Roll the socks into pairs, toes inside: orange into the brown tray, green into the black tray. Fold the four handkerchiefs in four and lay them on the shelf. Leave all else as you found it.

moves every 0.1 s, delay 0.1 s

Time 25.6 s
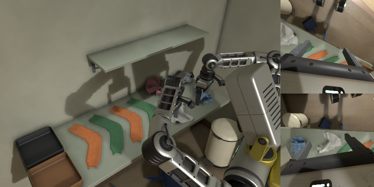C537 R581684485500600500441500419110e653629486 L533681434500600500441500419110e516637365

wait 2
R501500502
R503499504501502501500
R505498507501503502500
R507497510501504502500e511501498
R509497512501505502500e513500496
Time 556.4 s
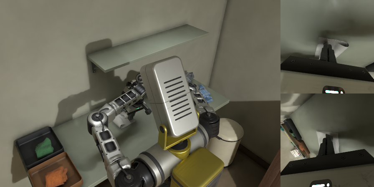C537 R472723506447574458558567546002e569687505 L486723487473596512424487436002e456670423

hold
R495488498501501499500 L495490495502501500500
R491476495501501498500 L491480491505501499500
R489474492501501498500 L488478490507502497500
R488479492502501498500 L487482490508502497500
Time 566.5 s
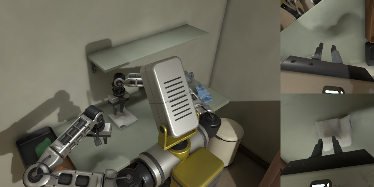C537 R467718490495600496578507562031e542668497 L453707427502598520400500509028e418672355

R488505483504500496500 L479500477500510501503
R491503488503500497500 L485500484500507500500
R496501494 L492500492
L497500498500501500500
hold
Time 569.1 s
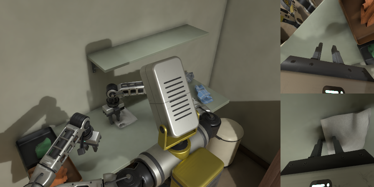C537 R464729486500600500579500562030e535673494 L446707419504598520402500520031e419674343

hold
hold
R500501500499500501495
hold
R501502500500500500496
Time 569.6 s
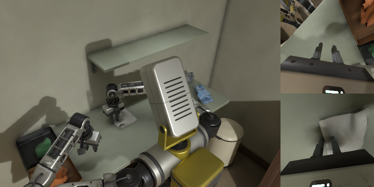C537 R464729486500600500579500562021e536673494 L446707419504598520402500520031e419674343

hold
R501501500500500500495
hold
R500502501
hold
R501502500500500500496
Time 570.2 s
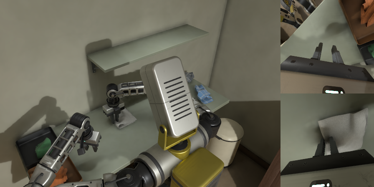C537 R464729486500600500579500562017e536673494 L446707419504598520402500520031e419674343

hold
hold
hold
R501503501500500499496
R501502501
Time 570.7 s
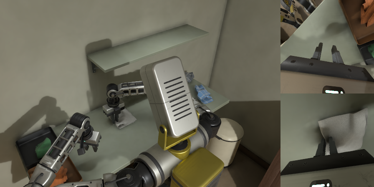C537 R464728486500600500579500562009e536673494 L446707419504598520402500520031e419674343

hold
R501502501500500500500
R501502501500500500497
hold
R501502501500500500505
hold
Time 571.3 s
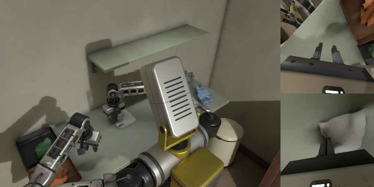C537 R464729487500600500579500562005e536673494 L446707419504598520402500520031e419674343

R501503501500500500495
hold
R502502501
hold
hold
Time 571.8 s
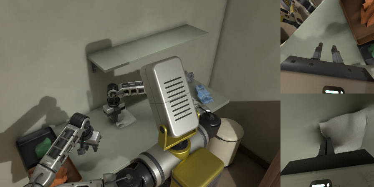C537 R465729487499600500579501562002e537673494 L446707419504598520402500520031e419674343

hold
R501502501
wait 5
R501498500501497498500
R501494498502493496500
R502489496504489495500
R503486495506486494500
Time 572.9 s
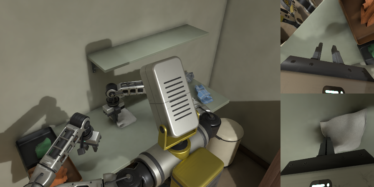C537 R465725486505600505570493571002e535671493 L446707419504598520402500520031e419674343

R504485494507485494500
R504484494507485494500
R505484494507485494500
R505484494508485495500
R506484494509486495500
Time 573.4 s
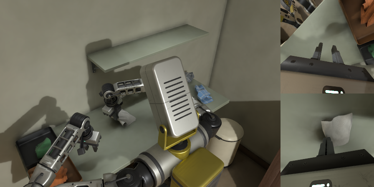C537 R468716482511597522545475586002e531663489 L446707419504598520402500520031e419674343

R508484495509486495500
R508484495509486496500
R508483494509487496500e502478494
R509483494510487496500e504474493
R509483495510486497500e505477494
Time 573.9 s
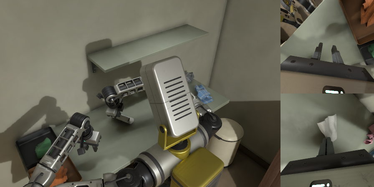C537 R472708480510591541522458588002e532653487 L446707419504598520402500520031e419674343

R509482496510486498500e507476493
R508481496510487498500e509473491
R508481496511487499500e510477493
R509481496511486500500e511482496
R509480496510486500500
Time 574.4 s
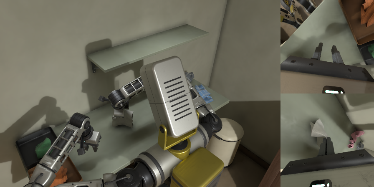C537 R478696477497579561496439579002e537640483 L446707419504598520402500520031e419674343

R509479496510487500500
R509478497510487501500
R509477498510486502500
R509476498510486502500
R508474499510486502500
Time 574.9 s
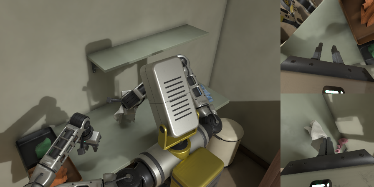C537 R482685476478567571481426564002e547632483 L446707419504598520402500520031e419674343

R507472500509485503500
R508470500508485504500
R508467500507485504500
R507466501507486504500
R505472501506488503500e530497503
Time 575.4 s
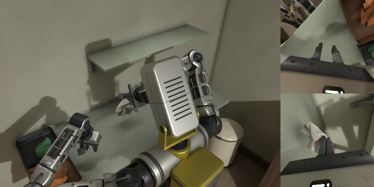C537 R486668476453553571471415544002e564628486 L446707419504598520402500520031e419674343

R504480501504491502500e523498502
R502489500
hold
hold
R500500501
